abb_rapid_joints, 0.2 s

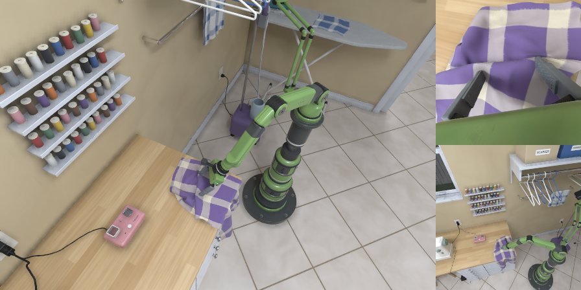R joints -19 70 73 -75 24 -88, 605 124 777, 55 -16 -82, -29 -96 0, 104. Camera 816 718 1866, -26 -56 -78, -94 35 6
MoveAbsJ [-18.9,69.6,73.1,-74.7,24.1,-88.4], vmax, fine, tool0;
g_MoveTo 103.7;

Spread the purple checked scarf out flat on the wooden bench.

MoveAbsJ [-18.2,70.4,71.8,-73.2,24.1,-90.3], vmax, fine, tool0;
g_MoveTo 104.0;
